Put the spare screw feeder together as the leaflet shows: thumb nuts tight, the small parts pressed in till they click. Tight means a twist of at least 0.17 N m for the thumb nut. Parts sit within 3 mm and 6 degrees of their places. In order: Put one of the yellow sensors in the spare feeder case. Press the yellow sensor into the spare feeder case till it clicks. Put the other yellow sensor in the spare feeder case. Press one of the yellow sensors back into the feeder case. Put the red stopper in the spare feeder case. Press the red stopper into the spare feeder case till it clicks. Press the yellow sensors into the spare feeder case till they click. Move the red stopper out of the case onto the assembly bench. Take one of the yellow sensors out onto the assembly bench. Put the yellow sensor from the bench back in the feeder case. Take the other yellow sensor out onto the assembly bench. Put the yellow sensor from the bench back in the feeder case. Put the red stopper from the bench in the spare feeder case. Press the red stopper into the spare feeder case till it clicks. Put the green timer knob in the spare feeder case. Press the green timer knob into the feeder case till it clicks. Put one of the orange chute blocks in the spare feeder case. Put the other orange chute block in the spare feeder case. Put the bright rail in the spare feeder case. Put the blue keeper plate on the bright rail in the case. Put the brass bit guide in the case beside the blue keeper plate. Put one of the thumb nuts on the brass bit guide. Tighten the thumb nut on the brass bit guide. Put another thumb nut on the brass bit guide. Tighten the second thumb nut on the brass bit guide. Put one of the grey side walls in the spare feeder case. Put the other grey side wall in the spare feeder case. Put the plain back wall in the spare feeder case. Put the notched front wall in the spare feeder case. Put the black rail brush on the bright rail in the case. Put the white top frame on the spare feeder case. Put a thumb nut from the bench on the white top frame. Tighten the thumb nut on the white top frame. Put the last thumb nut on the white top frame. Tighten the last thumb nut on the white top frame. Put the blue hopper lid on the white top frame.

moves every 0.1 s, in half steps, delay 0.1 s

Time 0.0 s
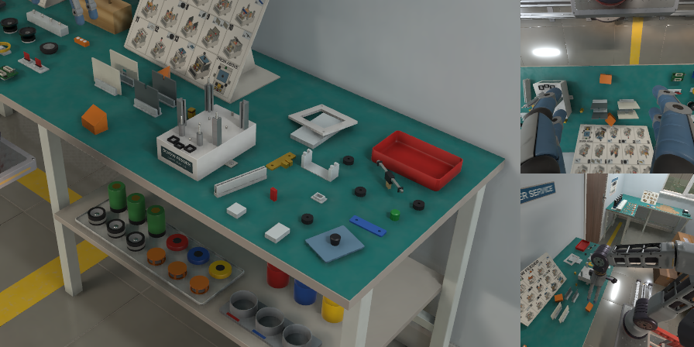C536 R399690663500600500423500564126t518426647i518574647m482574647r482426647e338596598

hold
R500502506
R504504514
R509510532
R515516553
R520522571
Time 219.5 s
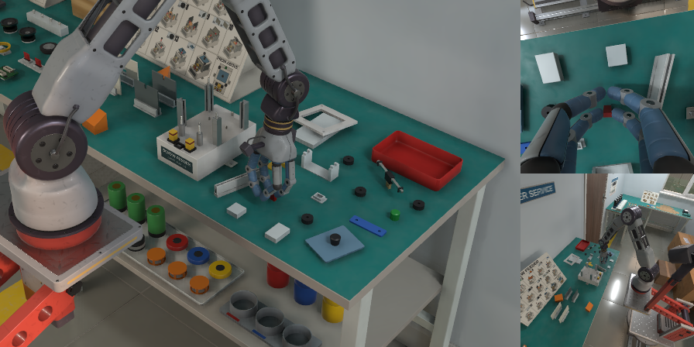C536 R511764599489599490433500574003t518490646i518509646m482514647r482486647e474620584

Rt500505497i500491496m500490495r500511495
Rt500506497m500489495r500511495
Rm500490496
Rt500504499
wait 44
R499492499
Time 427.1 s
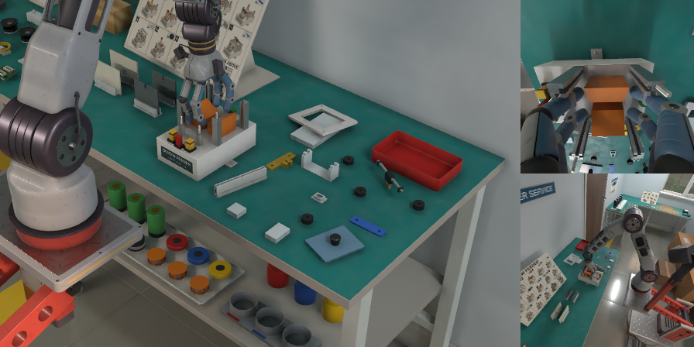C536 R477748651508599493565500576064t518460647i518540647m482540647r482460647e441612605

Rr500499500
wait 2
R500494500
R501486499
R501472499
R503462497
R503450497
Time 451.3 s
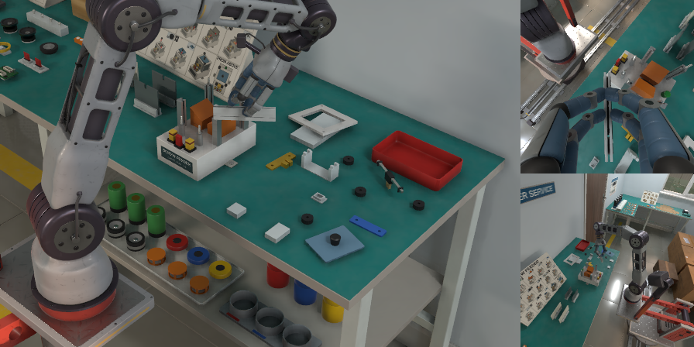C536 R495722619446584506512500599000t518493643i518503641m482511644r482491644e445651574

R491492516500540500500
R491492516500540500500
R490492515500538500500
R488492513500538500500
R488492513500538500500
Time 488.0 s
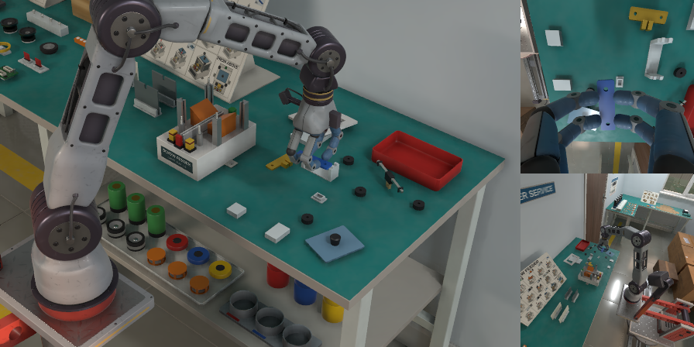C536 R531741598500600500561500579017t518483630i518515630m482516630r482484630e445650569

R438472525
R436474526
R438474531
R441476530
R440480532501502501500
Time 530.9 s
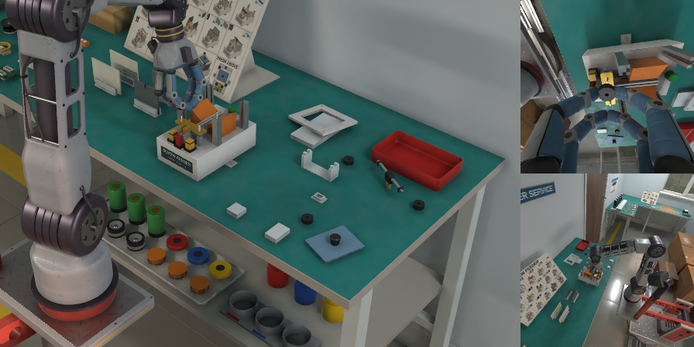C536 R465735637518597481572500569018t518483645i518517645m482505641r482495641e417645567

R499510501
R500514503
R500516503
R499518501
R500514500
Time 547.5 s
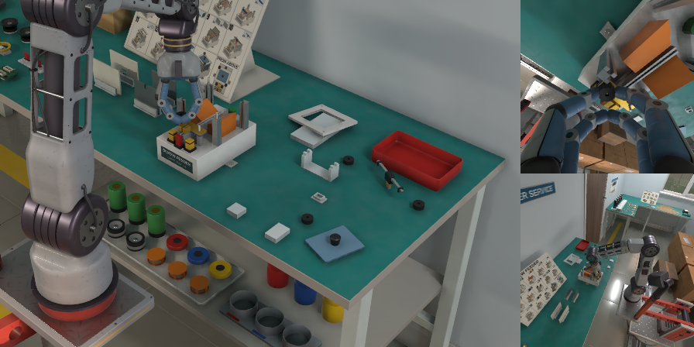C536 R462742636501597474600499502018t518483646i518517646m482505642r482495642e422646574

R497500500500540500500
R496500502500540500500
R496500502500540500500
R496500502500540500500
R496500502500540500500
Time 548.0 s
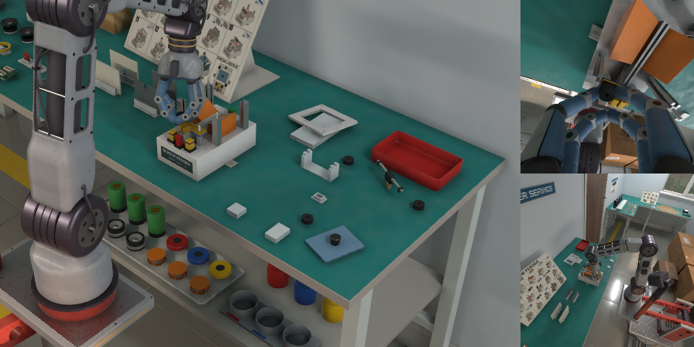C536 R461742636492597475595499468018t518483646i518517646m482505642r482495642e423646575

R496500502500540500500
R496500502500540500500
R497500503500540500500
R497500503500536500500
R499500501500528500500
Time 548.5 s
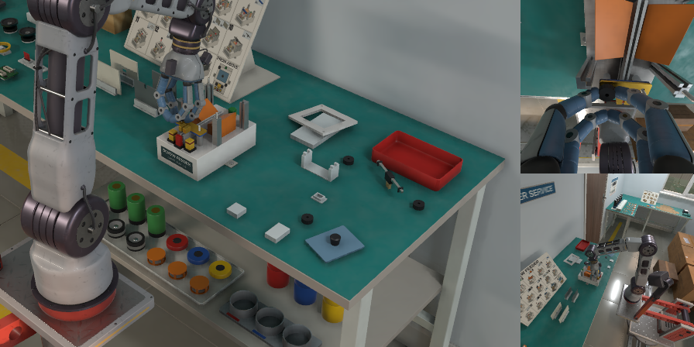C536 R460742637484596479579499438018t518483646i518517646m482505642r482495642e424646575

R499500501500518500500
R500500500500510500500
hold
hold
Rt501518492i499475488m500485492r500515492
Rt500506498i500491497m500495498r500505498
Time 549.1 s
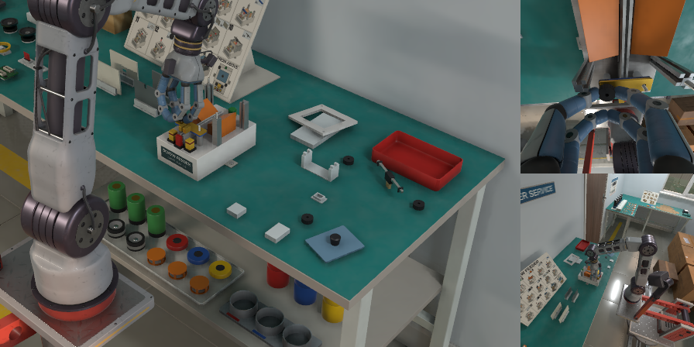C536 R460742637482597481573500431018t518483646i518517646m482505642r482495642e424646575

Rt500499500i500500501m500500501r500499500
Ri500501500m500501500
hold
Rt500500499i500501499m500501499r500500499
Rt500498500i500503500m500502500r500498500
Rt500494500i500506500m500509502r500491502
Rt500494500i500505500m500512503r500487503
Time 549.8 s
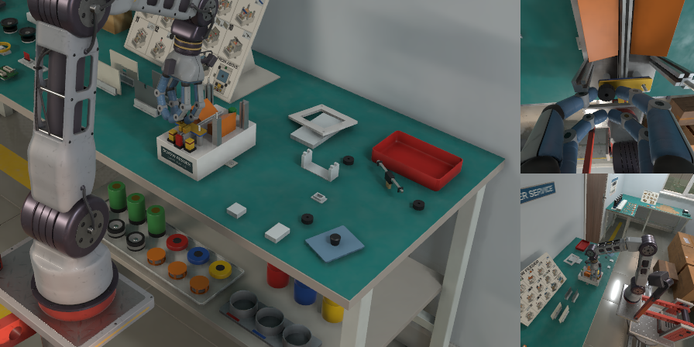C536 R460742637482597481573499432027t518478647i518521646m482510643r482490643e424646575

Rt500497500i500502500m500512503r500488503
Rt500501500m500508502r500492502
Rm500505501r500495501
hold
hold
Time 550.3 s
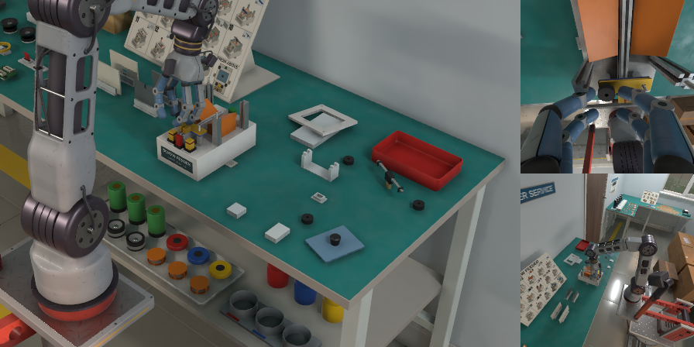C536 R460742637482597481573499431031t518477647i518523646m482523646r482477646e424646575

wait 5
R500500500500494500500
R500500500500488500500
R500500500500478500500
R501500499500470500500
R504500498500462500500
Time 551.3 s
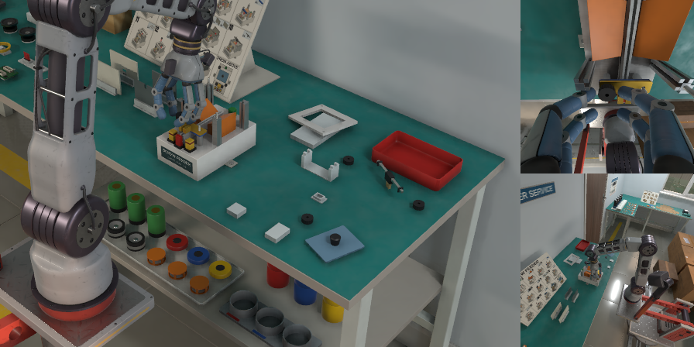C536 R460742637485597478581500442031t518477647i518523646m482523646r482477646e424646575

R504500498500460500500
R504500498500460500500
R504500498500460500500
R506500500500460500500
R506500500500460500500
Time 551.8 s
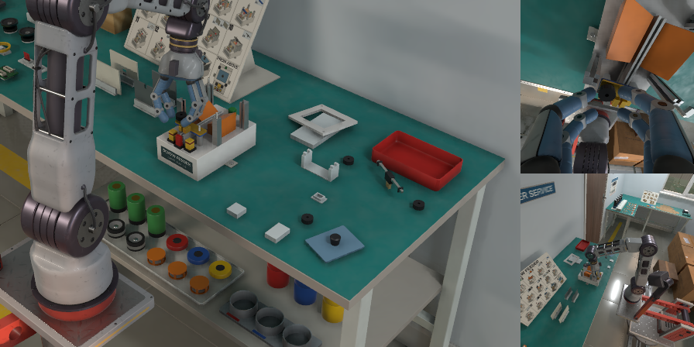C536 R461742636493597475596500473031t518477647i518523646m482523646r482477646e423646576

R506500500500460500500
R506498500500460500500
R504498501500460500500
R503498500500460500500
R503500500500460500500
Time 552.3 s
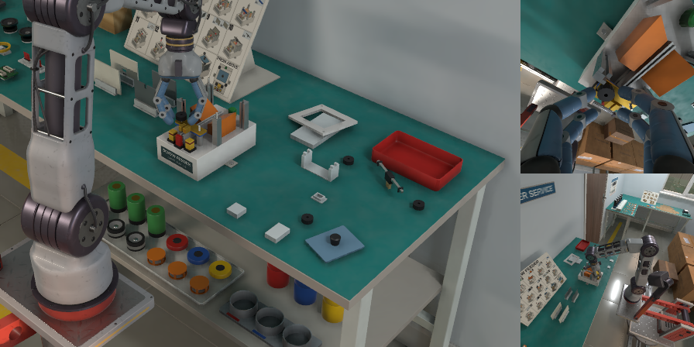C536 R463742636502597474600500508031t518477647i518523646m482523646r482477646e422646575

R506500500500460500500
R504502501500460500500
R504500501500460500500
R504500501500460500500
R504500501500460500500
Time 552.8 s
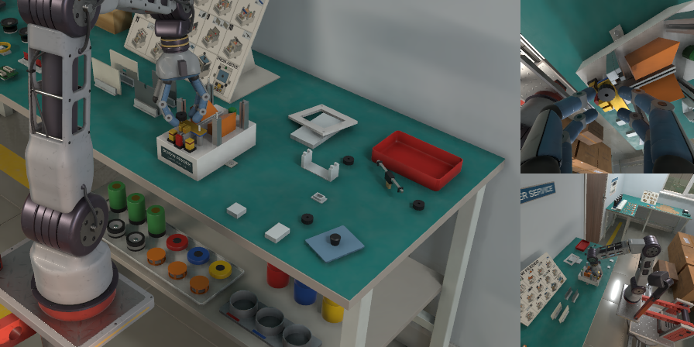C536 R464742637511597476591500542031t518477647i518523646m482523646r482477646e420646572

R504500501500460500500
R503500503500460500500
R503500503500462500500
R502500504501464501500
R503498503501472501500
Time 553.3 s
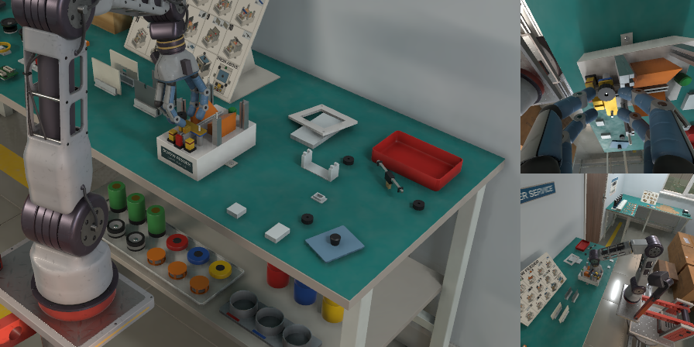C536 R465742637518597481572500569031t518477647i518523646m482523646r482477646e419645569

R501500501500482500500
R501500501501492499500
hold
R500500500500500500500
hold
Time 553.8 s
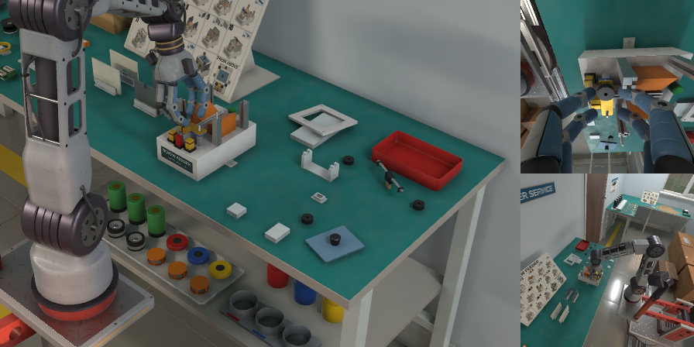C536 R466742638520597484566499575031t518477647i518523646m482523646r482477646e418645568

hold
Rt500503500i500497500m500497500r500502500
Rt500507500i500494500m500494500r500506500
Rt500505500i500491500m500491500r500509500
Rt501500500i500495500m500496500r500504500
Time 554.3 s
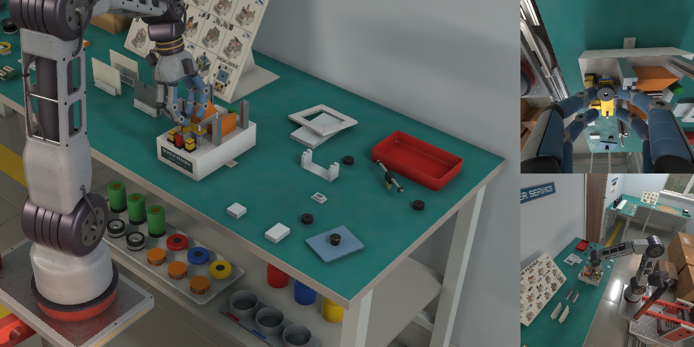C536 R465742638520597483566500575022t518480647i518519646m482518646r482482646e418645568

Ri500495500m500496500r500504500
Rt500506498i500494498m500495498r500505498
Rt500516494i500482492m500483493r500517493
Rt500523490i500472485m500474486r500526486
Rt500524489i500469483m500476486r500524486
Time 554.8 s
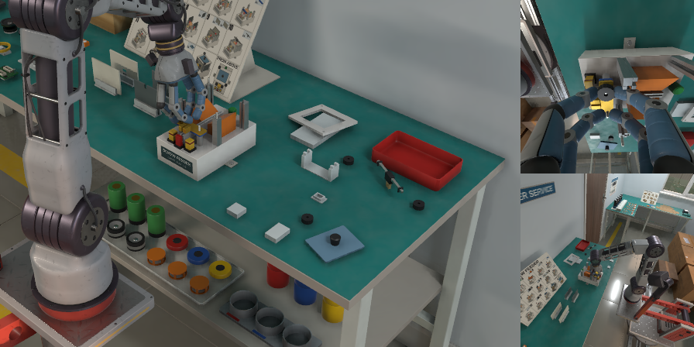C536 R466742638520597483566500575019t518482646i518516646m482505642r482494642e418645568

R500498500t500524489m500480489r500520489
Ri500469484r500519490
hold
Rm500481489
hold
hold
hold
R500496500
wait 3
R500498500500504500500
R499500499500512500500
R499500499500522500500
R497500497500532500500
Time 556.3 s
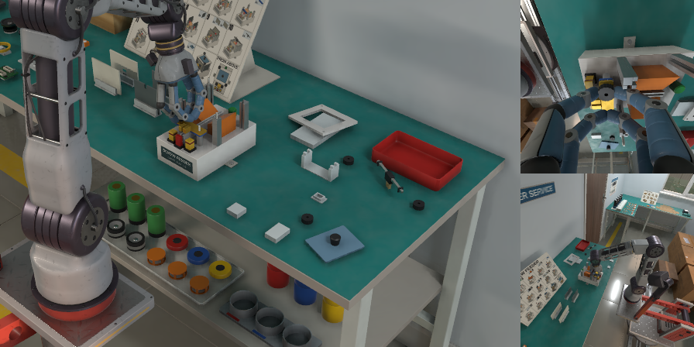C536 R465742637519597482570500572018t518482646i518516646m482505642r482494642e418645569

R497500497500538500500
R496500496500540500500
R494500498500540500500t500523490i501468483
R494500498500540500500
R496502499500540500500
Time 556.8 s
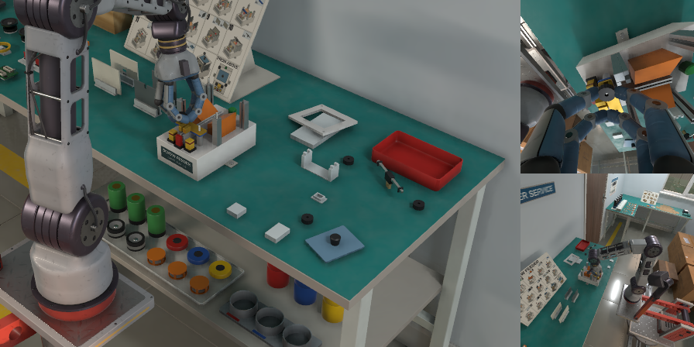C536 R464742637512596477589500546018t518483646i518516646m482505642r482494642e420646572

R497500497501540501500
R496500499500540500500
R496500499500540500500
R496502499500540500500i501468483
R496502499500540500500i501468483
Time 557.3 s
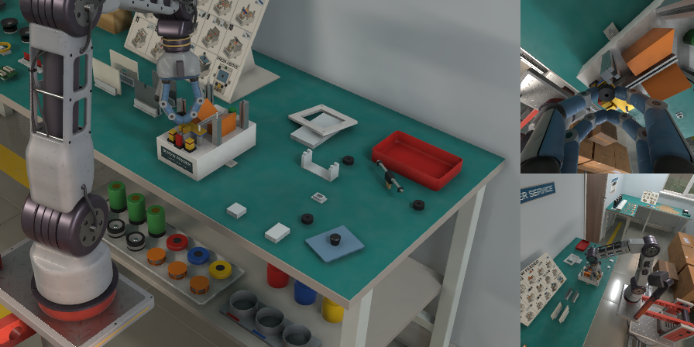C536 R463742636504597474599499513018t518483646i518516646m482505642r482494642e422646574

R494500500500540500500i501468483
R494500500500540500500i501468483
R496502502500540500500i501468483
R496502502500540500500i501468483
R496500502500540500500i502468483
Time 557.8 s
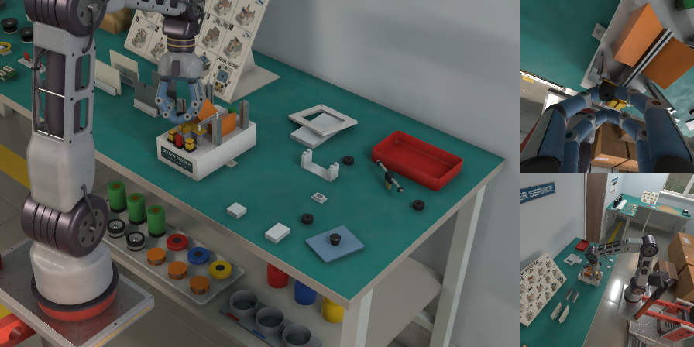C536 R462743636495597475598499478018t518483646i518516646m482505642r482494642e423646575

R494500500500540500500i502468483
R496502502500540500500i502468483
R496502502500540500500t500522490i502468483
R496502502500540500500i502468483
R496502502500536500500i502468483
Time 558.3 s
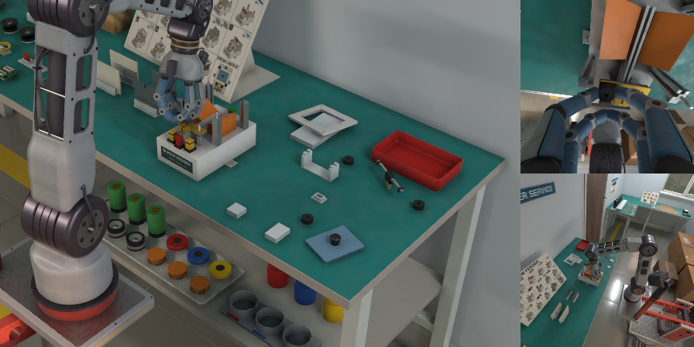C536 R460742637487597478584499446018t518483646i518516646m482505642r482494642e424646575

R496502502500528500500i502468483
R499502501500518500500i502468483
Ri502468483
Ri502468483
R500502500500500500500i502468483
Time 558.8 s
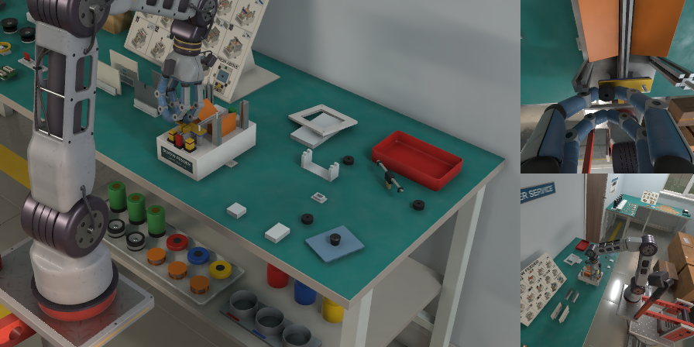C536 R460743637483597481573499431018t518483646i518516646m482505642r482494642e424646575

Ri502468483
Ri502468483
Rt500512496i501483493m500490495r500510495
Rt500501500i500499500m500499500r500501500
Rt500499500i500501500m500501500r500499500
hold
Rt500499500
Ri500500499m500501500r500499500
R500500500t500495499i500504499m500505500r500495500
Rt500493499i500506500m500512502r500489502
Rt500495500m500513503r500488503
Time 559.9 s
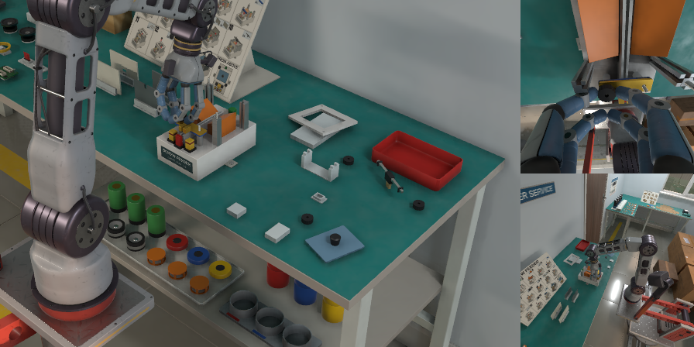C536 R460743637483597481573499432027t518478646i518521646m482509643r482490643e424646575

Rt500499501i500502501m500511503r500490503
Rt500502501r500494502
Rm500504501r500496501
hold
hold
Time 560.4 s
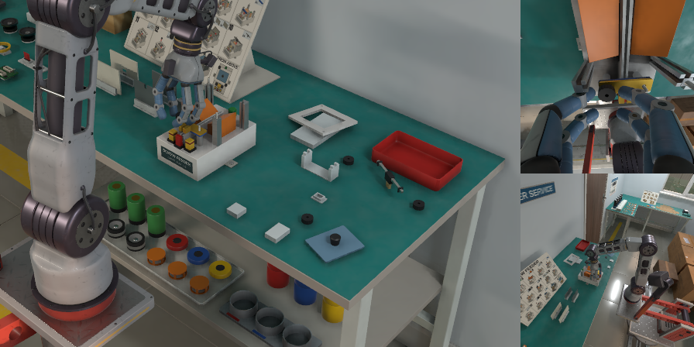C536 R460743637483597481573499432031t518476647i518524647m482523646r482477646e424646575

hold
Ri500499500
R500502500
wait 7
R500502500499494501500
R501502499499488501500
R501502499500478500500
R503500497501468501500
R503500500501462501500
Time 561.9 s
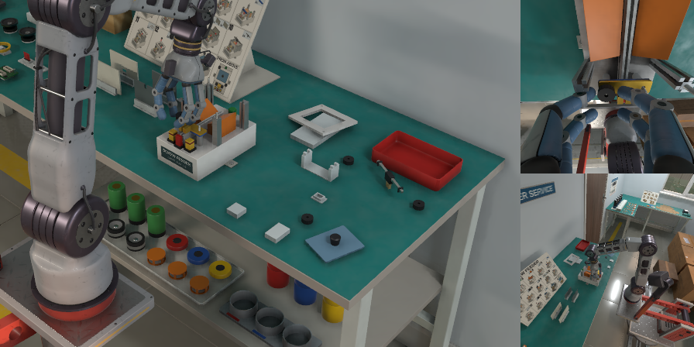C536 R460743637485597479580499440031t518476647i518523646m482523646r482477646e424646575

R504500498500460500500i500501500
R501500499500460500500
R503500497500458500500
R504500498500458500500
R506500500500460500500
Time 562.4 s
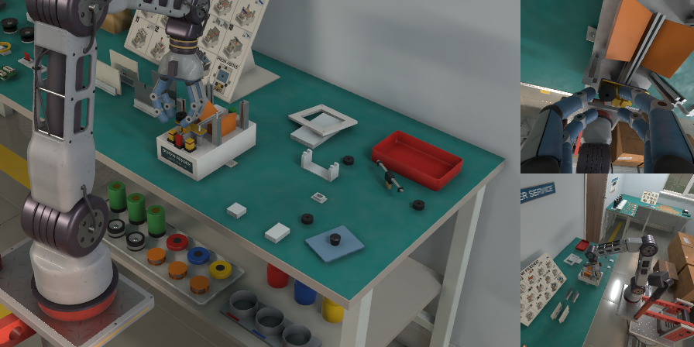C536 R461743636493597475596500471031t518476647i518524646m482523646r482477646e423646575

R506500500500460500500
R506500500500460500500
R504500501500460500500
R504500501500460500500
R504500501500460500500
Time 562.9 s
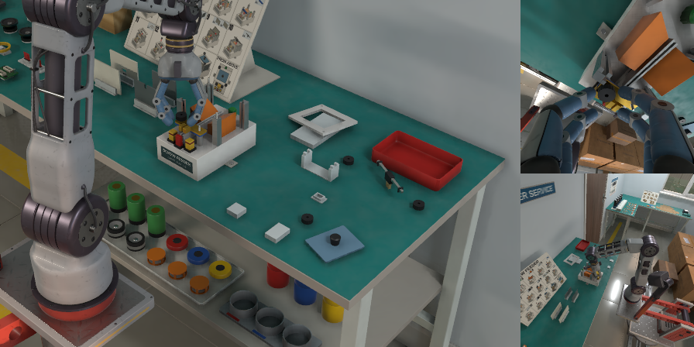C536 R463743636502597474600500505031t518476647i518524646m482523646r482477646e422646574

R506500500500460500500
R504500501500460500500
R504498501500458500500
R503498503500458500500
R504500501500460500500
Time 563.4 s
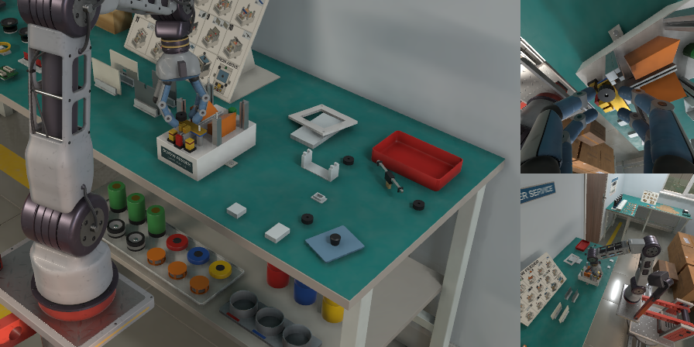C536 R464743637510597477592500540031t518476647i518524646m482523646r482477646e420646572

R503500503500460500500
R503500503500460500500
R503500503500460500500
R503500503500464500500
R501498501500472500500
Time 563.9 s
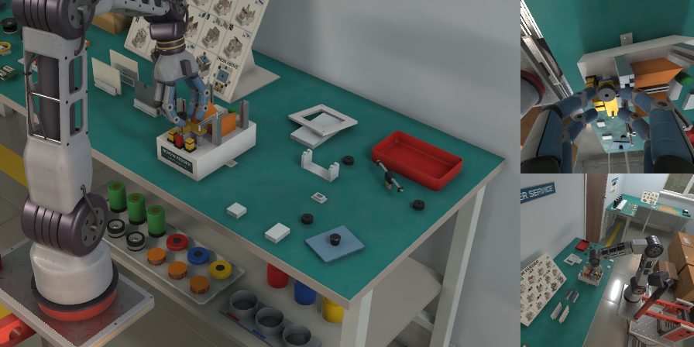C536 R465743637518597481573500569031t518476647i518524646m482523646r482477646e418645569

R501498501501482499500
hold
R499500501500498500500
hold
hold
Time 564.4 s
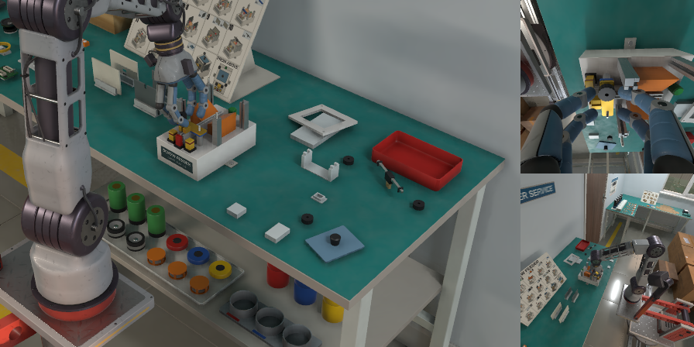C536 R465742638520597484565500576031t518476647i518524646m482523646r482477646e418645568

hold
Rt500504500i500497500m500497500r500503500
Rt500506499i500493500m500494500r500506500
Ri500490500m500491500r500509500
Rt500505500i500495500m500496500r500504500
Rt501500500i500501500m500495500r500505500
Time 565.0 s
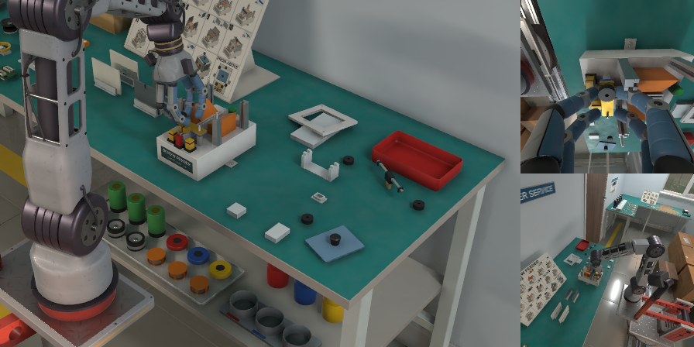C536 R465742638520597484565500576021t518481647i518518647m482516646r482484646e418645568

Rt500504498i500492497m500495498r500505498
Rt500513495i500479492m500483493r500517493
Rt500521491i500469485m500474486r500526486
Rt500522490i500467483m500476487r500524487
Rt500523490i500467483m500480489
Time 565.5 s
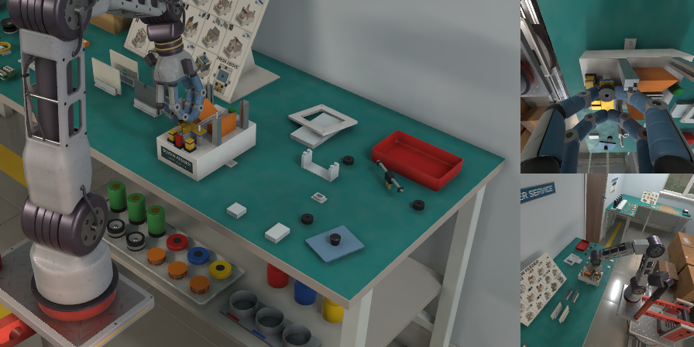C536 R465742638520597484565500576018t518483646i518517646m482505642r482495642e418645568

Rr500520489
Ri500467483
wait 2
R500502500500504500500
R501502499500512500500
R500502497500522500500
R498502496500532500500
R497502497500538500500
R497502497500540500500
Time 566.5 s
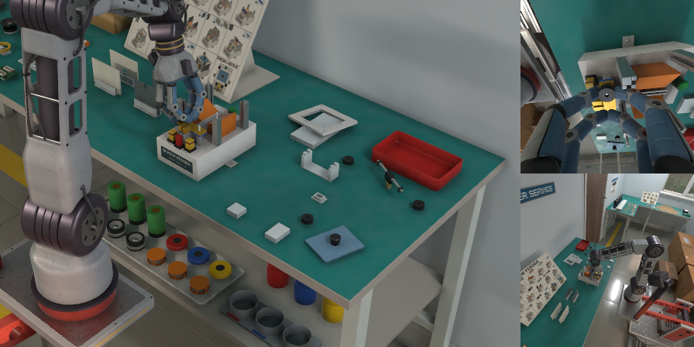C536 R465742637517597481577499564018t518483646i518517646m482505642r482495642e419645570

R497502497500542500500
R497502497500542500500
R497502497500542500500
R497500497500542500500
R497500497499542499500
